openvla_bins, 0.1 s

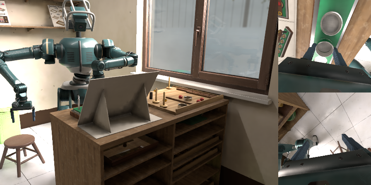R -749 178 1525, -2 97 25, -96 5 -28, 110. L -236 49 1387, -1 97 24, -69 -18 70, 55. Base. Camera 1244, 2 -97 -25

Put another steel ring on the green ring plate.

128 128 128 128 128 128 255 128 128 128 128 128 128 113 128 128 128
